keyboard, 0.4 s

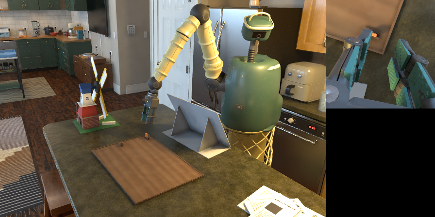R -95 669 1554, -21 97 -11, -60 -4 80, 36. Base. Camera 797, 0 36 93, 100 0 0

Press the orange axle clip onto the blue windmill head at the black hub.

> d9 f23 s10 k1 e3 l2
